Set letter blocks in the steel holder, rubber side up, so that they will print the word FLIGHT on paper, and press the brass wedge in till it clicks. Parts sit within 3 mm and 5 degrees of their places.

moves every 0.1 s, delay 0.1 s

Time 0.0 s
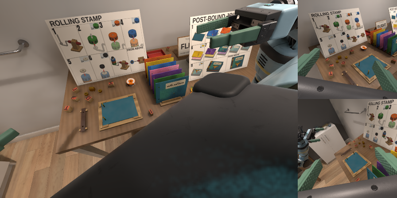C556 R531528315404528504510521597110e605586306 L416547270528522593591523467110e400598173 E462556

hold
B499499497
B498496488
B495492476
B493489463
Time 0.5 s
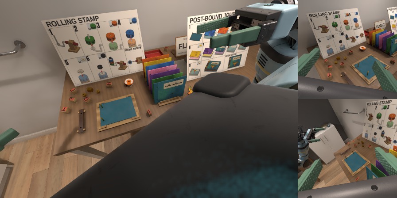C556 R531528315404528504510521597110e606586306 L416547270528522593591523467110e401598174 E462556

B491485453
B489482444
B487480437
B485479430
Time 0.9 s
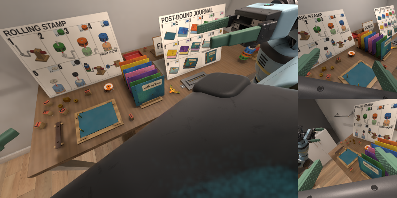C556 R531528315404528504510521597110e602586308 L416547270528522593591523467110e400598170 E462556

B484478426
B484477424
B484477424
B484478426
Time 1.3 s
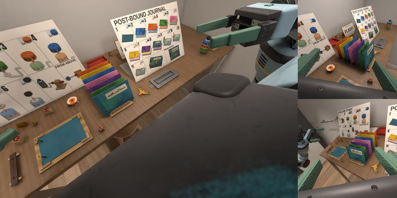C556 R531528315404528504510521597110e601586308 L416547270528522593591523467110e400598170 E462556

B485479430
B487480437
B489483444
B491486453
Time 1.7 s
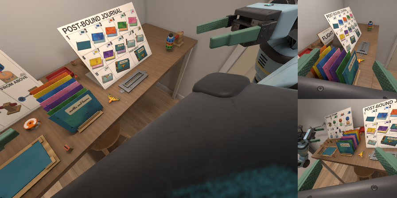C556 R531528315404528504510521597110e602586308 L416547270528522593591523467110e400598171 E462556

B493489463
B495492474
B497495486
hold
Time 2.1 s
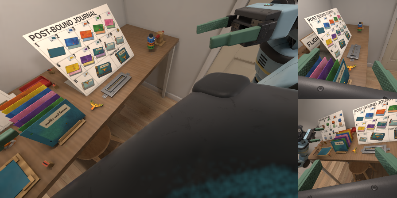C556 R531528315404528504510521597110e605586306 L416547270528522593591523467110e400598173 E462556

hold
hold
hold
hold
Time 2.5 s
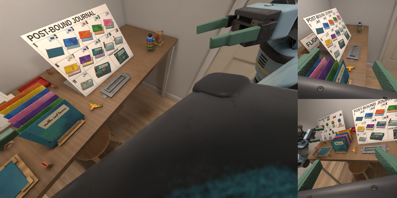C556 R531528315404528504510521597110e605586306 L416547270528522593591523467110e400598174 E462556

E502500
E516496
E542490
E575482
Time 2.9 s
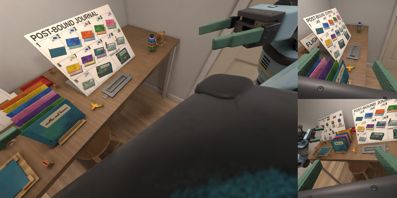C555 R534528314404528507513521597110e608586302 L417547272531522592590523464110e398598177 E464556

E606475
E630469
E643466
E645466
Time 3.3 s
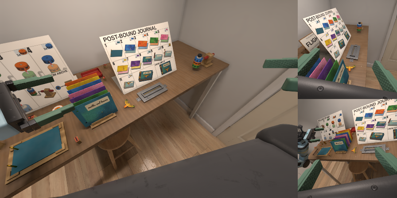C548 R572531281422528556562521576110e629589233 L451550307575522563558523422110e385601235 E495548

E635468
E614473
E584480
E548488
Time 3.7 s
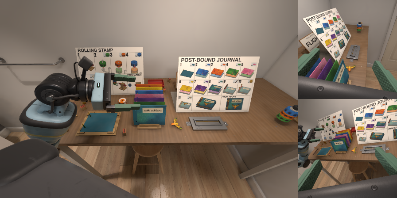C541 R588534239457528586590521538110e616592169 L494553318595522520515523404110e402603286 E523542

hold
hold
hold
hold
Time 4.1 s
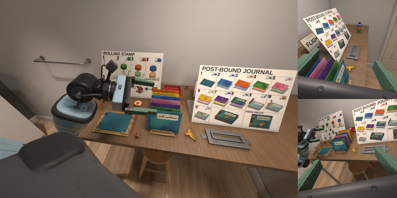C540 R589534228468528590594521527110e609592156 L504553318597522509503523403110e409604296 E530540

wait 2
L485507508499497502487
L469514517498494505475
L457519524497491507500
L450521528496488508478e470498476
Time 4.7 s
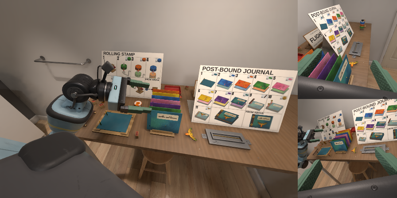C540 R589534228468528590594521527110e609593156 L495557323595527514508522403088e400603291 E530540

L446522530495486510500e473497477
L445520530494484511487e475494481
L444518531493483511500
L443518531492482511500
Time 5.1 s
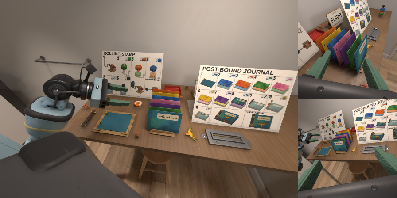C540 R589534228468528590594521527110e609593156 L475565334587540529524517405060e391602283 E530540

L441517532491482512500
L441515531490482511500
L441515530489481510500e486486498
L442516530489481510500e488486500
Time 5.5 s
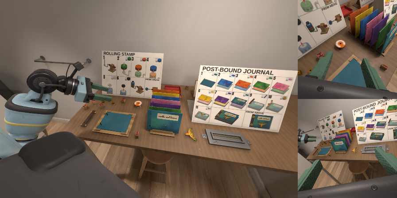C540 R589534228468528590594521527110e609592156 L446573349567560545549509414060e381595279 E530540

L442517530489482509500e488485501
L442518529489483507500e489486502
L445522527490485506500
L449527524491486506500
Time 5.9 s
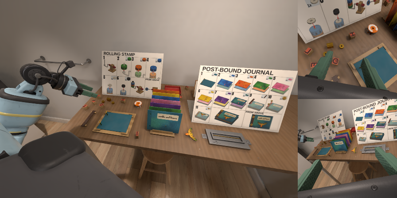C540 R589534228468528590594521527110e609593156 L424580361549572548567504426060e377591279 E530540

L460531519493489504500
L473533513494492503500
L485531508497495502500
L493525504499497501500
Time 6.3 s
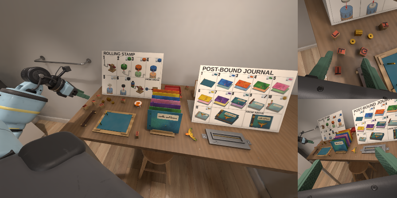C540 R589534228468528590594521527110e609592156 L406592369537581546578500438060e375588278 E530540

L497515501
hold
hold
hold
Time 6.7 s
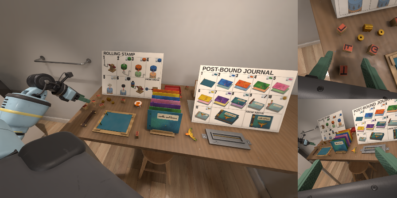C540 R589534228468528590594521527110e609592156 L404599370535581546580500440060e376590277 E530540

hold
L505510505500500500482
L510519511500500500480e507506505
L511522514
L509519513
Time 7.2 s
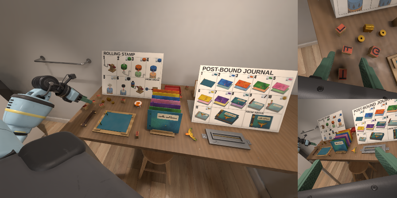C540 R589534228468528590594521527110e609592156 L407605373535581546580500440039e378592278 E530540

L506515509
L504509505
L503504502
L501501501501500500460
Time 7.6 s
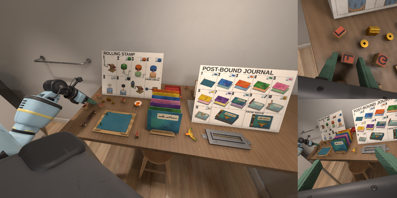C540 R589534228468528590594521527110e609592156 L410610376535581546580500440040e379593280 E530540

hold
hold
hold
hold
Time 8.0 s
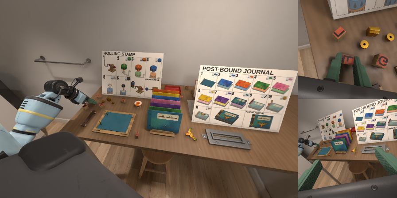C540 R589534228468528590594521527110e609592156 L410610377535581547580500440023e379593279 E530540

hold
L504484499
L508466497499501501500
L517454494499503501500
L527452491499505501500e497480518
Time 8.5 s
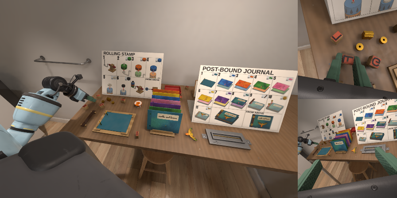C540 R589534228468528590594521527110e609592156 L412600376535582546579501439023e377588283 E530540

L536454487499506501500e499479520
L542459485499507501500e499476521
L548466482499508501500e500475521
L552473481499509501500e502474522
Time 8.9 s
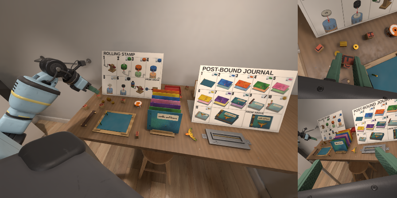C540 R589534228468528590594521527110e609592156 L429581370537583542573501432023e377577292 E530540

L553480480499509501500e504475521
L553485480498508501500e509478523
L554489480498509501500e519488526
L556492480499510500500e531502529
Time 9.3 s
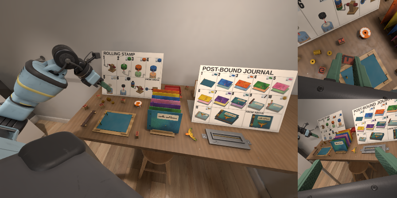C540 R589534228468528590594521527110e609592156 L452573361540585535564501423023e381568302 E530540

L559494479499510500500
L559496478499510500500
L560496478499511500500e543502527
L559498478499511501500e543500524
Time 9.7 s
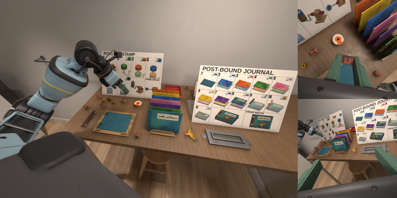C540 R589534228468528590594521527110e609592156 L474571352543586528553501415023e395571312 E530540

L559498478500511500500e545497522
L560499478500511499500e544495519
L559499478499511499500
L558499478499511499500
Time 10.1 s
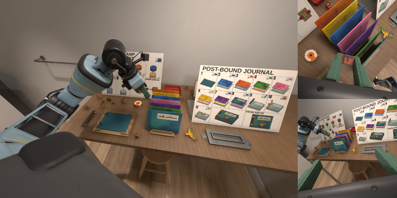C540 R589534228468528590594521527110e609592156 L501570342546586520538500408023e414570322 E530540

L558500478500510499500
L559500478500510498500
L559501478500510498500
L559502478500510498500
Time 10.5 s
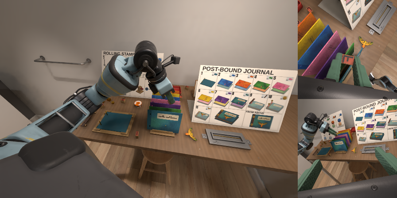C540 R589534228468528590594521527110e609592156 L527570333550586511523499403023e438570326 E530540

L559504479500510498500
L559506480500510497500
L559508481501509497500
L558512482500509497500
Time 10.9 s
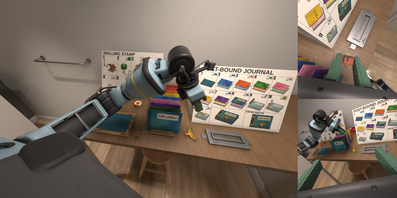C540 R589534228468528590594521527110e609592156 L556572322553585502506499400023e464567322 E530540

L557517483500508497500
L555522485500508497500
L552529488500507497500
L547535491500506498500
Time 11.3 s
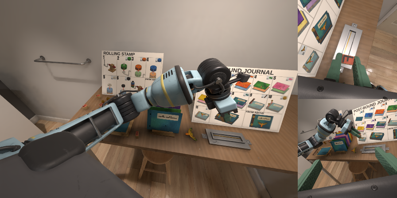C540 R589534228468528590594521527110e609592156 L578579316555583496494499400023e478567316 E530540

L537537494500505498500
L527536497501504498500
L517533499500503498500
L509526501
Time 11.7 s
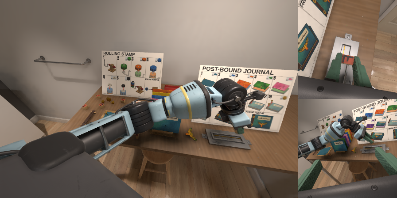C540 R589534228468528590594521527110e609592156 L595594312556582491486499401023e490569307 E530540

L503518501
L501507501
hold
hold
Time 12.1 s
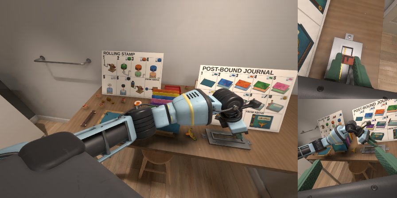C540 R589534228468528590594521527110e609592156 L598602312557581490485499401023e492571304 E530540

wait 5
L504502500501500500500
L510503498
L513502497
L512500498
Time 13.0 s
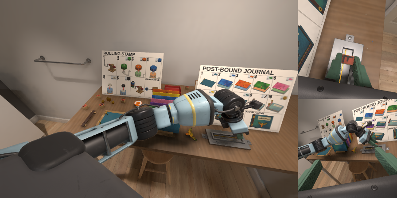C540 R589534228468528590594521527110e609592156 L601603312557581491485500401023e495569302 E530540

L507500499
hold
hold
hold
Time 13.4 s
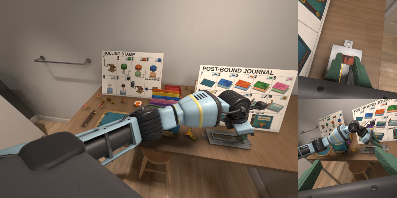C540 R589534228468528590594521527110e609592156 L603603311557581491485500401023e497568301 E530540

hold
L501501500
L502502500
L502502500499500499500
L502503499
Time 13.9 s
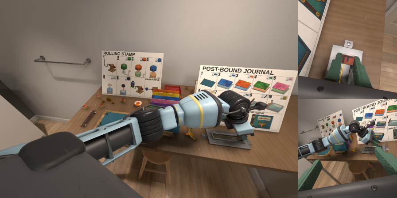C540 R589534228468528590594521527110e609592156 L604603312558581491485500401023e497568300 E530540

L501505500
L501505499
L500505500
L500505500
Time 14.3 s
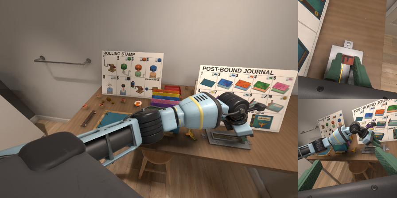C540 R589534228468528590594521527110e609592156 L604606311558581490485499401023e497569300 E530540

L500505501
L500506500
L501505500
hold
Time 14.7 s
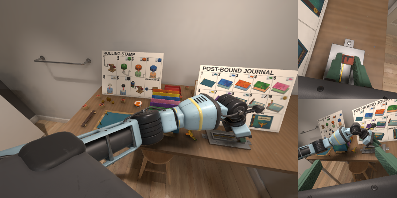C540 R589534228468528590594521527110e609592156 L604607311558581490485499401023e497570299 E530540

L500501500
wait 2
L500500500500500500515
L499497501500500500514
L496483502e497498504
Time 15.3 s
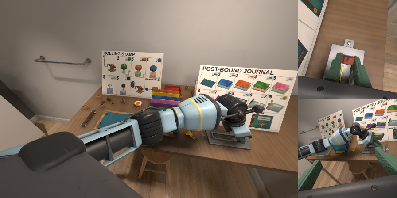C540 R589534228468528590594521527110e609592156 L604607311558581491485500401035e497570300 E530540

L490468504500501500500
L479459509501503501500
L468457516503505502506
L459461522503506503500
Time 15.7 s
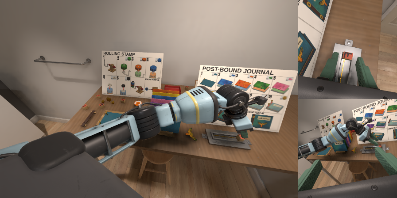C540 R589534228468528590594521527110e609592156 L597593314557581490482501402037e491566307 E530540

L454468526503506503506
L451475529503507504500
L449480532503508504505
L448485534503508504500
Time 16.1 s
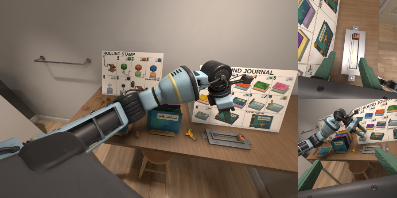C540 R589534228468528590594521527110e609592156 L577580326552585490473505404054e476562319 E530540

L448490535503508504506e467496516
L448493536503509504500e469496513
L448496537503510504500
L448498536504510504500
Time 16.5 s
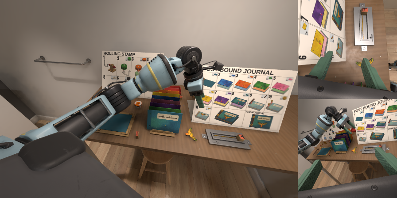C540 R589534228468528590594521527110e609593156 L554576342546588488460509409060e461561325 E530540

L448499536504509505500
L447499536503509505500
L447500536503510504500
L447502536503510504500
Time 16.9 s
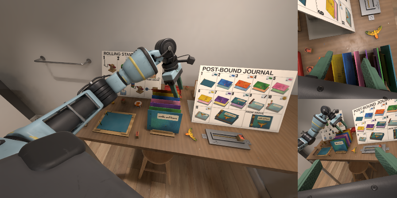C540 R589535228468528590594521527110e609593156 L534575355540591487449511415060e451558328 E530540

L447503534503510505500
L447504533503511505500
L446505533503511504500e479486503
L445506532502510504500
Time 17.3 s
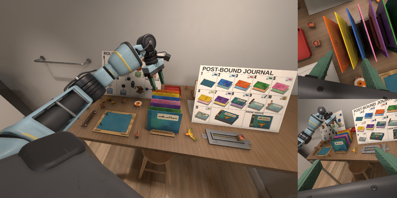C540 R589535228468528590594521527110e609593156 L507577373531594486433511426060e438552330 E530540

L444506530502510504500
L443508527502510504500
L442509525502510504500
L441511521502510504500
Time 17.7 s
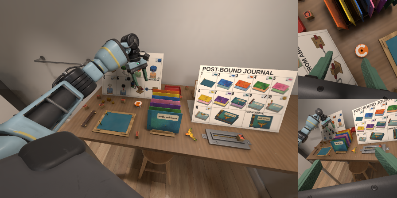C540 R589534228468528590594521527110e609593156 L482580385523596485422508437060e431548330 E530540

L440512517502510504500
L439514512501509503500
L439515507501509503500
L439515502501508503500
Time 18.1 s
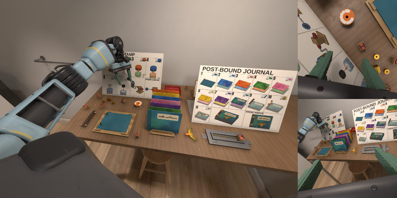C540 R589534228468528590594521527110e609593156 L459585392516597484415506448060e425547329 E530540

L440515498501508503500
L440514495501507503500
L443513493500506503500
L449513494500506502500
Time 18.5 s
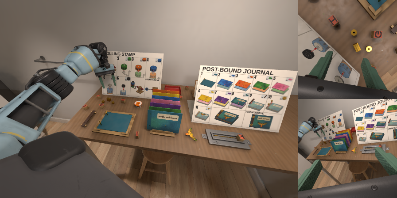C540 R589534228468528590594521527110e609593156 L432591391510598484409503459060e411549325 E530540

L459514496500504501500
L474517498500502501500
L487519499
L496512499
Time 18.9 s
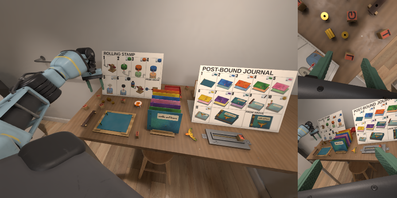C540 R589534228468528590594521527110e609593156 L414598389507598483406501465060e403551322 E530540

L499504500
hold
hold
hold
L498510502500500500482
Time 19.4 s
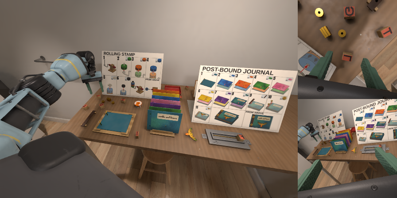C540 R589534228468528590594521527110e609593156 L413601389507598483406500465060e402552322 E530540

L496519504500500501480
L496521505
L497519505
L499514504
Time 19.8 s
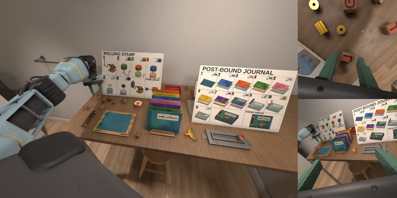C540 R589534228468528590594521527110e609593156 L411610391506598483406500465040e406555323 E530540

L499508502501500500500
L500504502
L500501501500500500460
hold
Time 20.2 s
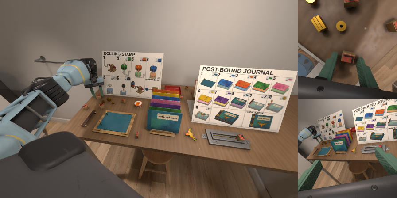C540 R589534228468528590594521527110e609593156 L411612392506599484406500465040e407556323 E530540

L500500500
hold
hold
hold
L501484498500499500500
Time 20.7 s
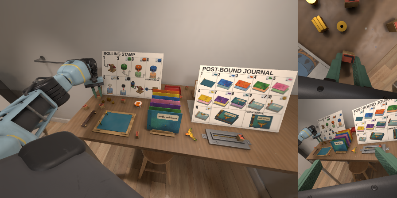C540 R589534228468528590594521527110e609593156 L411612392506598484406500465023e408555324 E530540

L504467496500497500500
L511458488500491500500
L519460480500484500500
L524471473500480500500
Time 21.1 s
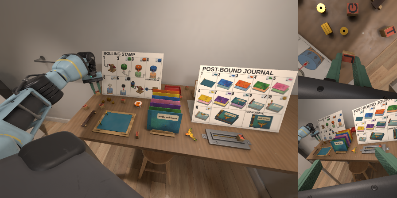C540 R589534228468528590594521527110e609593156 L414600389507599484409500459023e402552321 E530540

L528483469499478499500
L530492467499477499500
L532496466500476500500
L533498465500475500500
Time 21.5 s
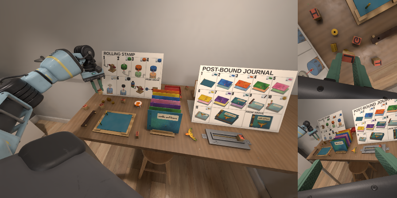C540 R589534228468528590594521527110e609593156 L426591377511599488427500432023e389552314 E530540

L534499465499474499500
L534502465499475499500
L533505465500476499500
L531508467500479499500
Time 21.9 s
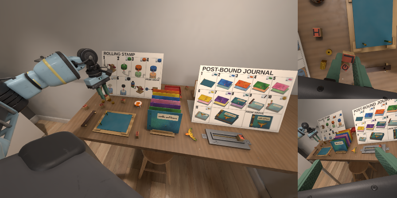C540 R589534228468528590594521527110e609593156 L440590361515599493457500410023e382551308 E530540

L527510471499483500500
L522510477499488500500
L516508484500492499500
L509505491
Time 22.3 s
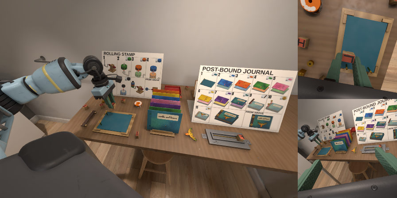C540 R589534228468528590594521527110e609593156 L453594348517599497483500401023e380552306 E530540

hold
hold
hold
B500499500
B499493500
